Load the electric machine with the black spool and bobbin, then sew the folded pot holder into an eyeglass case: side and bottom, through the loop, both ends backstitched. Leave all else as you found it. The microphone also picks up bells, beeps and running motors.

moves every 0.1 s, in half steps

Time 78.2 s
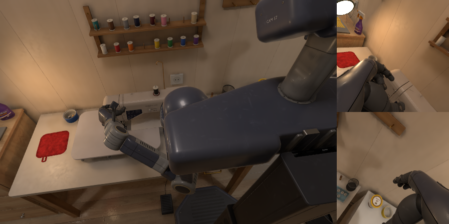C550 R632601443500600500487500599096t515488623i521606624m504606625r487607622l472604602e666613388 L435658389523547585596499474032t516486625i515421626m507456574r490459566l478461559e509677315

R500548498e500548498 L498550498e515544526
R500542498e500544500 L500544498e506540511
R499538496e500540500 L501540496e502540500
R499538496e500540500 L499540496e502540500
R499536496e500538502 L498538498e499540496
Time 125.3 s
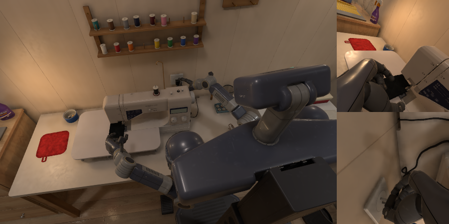C550 R510704484420499560500600502013t518527624i515572624m506536604r488567620l478542551e597699396 L430699380515547587599499483032t516486625i515421626m507456574r490459566l478461559e510720312

R502498502m499502502r502486494
R501498504
R501498506m499500499r499498499
R501498506i501490498m499500498r499497500
R498496508m499500497r499495500
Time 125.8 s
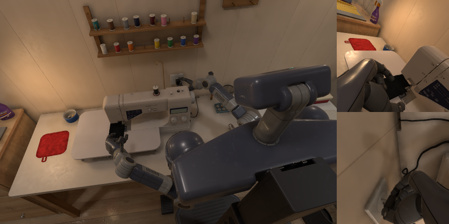C550 R510704485420499560500600502014t519525624i515570624m505536603r489565619l478542551e597699396 L430699380515547587599499483032t516486625i515421626m507456574r490459566l478461559e510720312

R498496508r499493499
R498496510502502502500m500501500r500491498
R497498512t500518495m500501503r501489497
R497496512m501502506r502487495
R499496512
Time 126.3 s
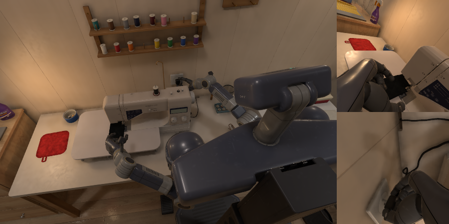C550 R510704486420499560501600502014t517524624i515570624m505535600r488565620l478542551e596698397 L430699379515547587599499483032t516486625i515421626m507456574r490459566l478461559e510720312

R499496514m500502502r501498499
R499494514m499503502r501497498
R499494516m499505503
R498494520m499505505
R499494522m499506507
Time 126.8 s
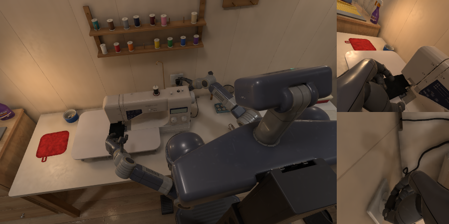C550 R510705486420499560500600501014t516525624i515570624m506536601r488566619l478542551e596697397 L430699379515547587599499483032t516486625i515421626m507456574r490459566l478461559e510720312

R499494524m499506508r501496499
R498494526
R498494530
hold
R500492531m502501501
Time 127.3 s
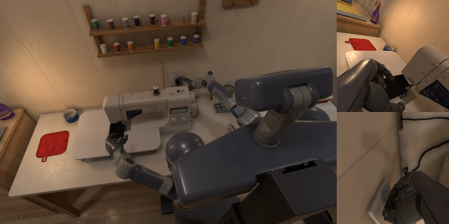C550 R509705487420499560500600501014t517524624i517570624m503536602r489566620l478542551e596697398 L430699379515547587599499483032t516486625i515421626m507456574r490459566l478461559e510720312

R501492533
R501492535m502502502
R499492533m501504505r501496498
Rm500505507
R500492531m499506508r501496498
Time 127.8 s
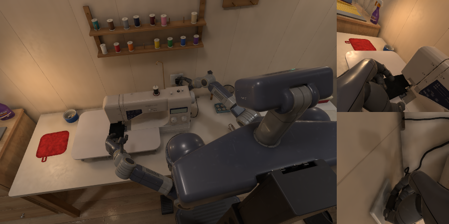C550 R509705488420499560500600501013t515525624i515571624m507535601r489567619l478542551e595696398 L430699379515547587599499483032t516486625i515421626m507456574r490459566l478461559e510720312

Rm499507508r501496499
hold
hold
hold
hold
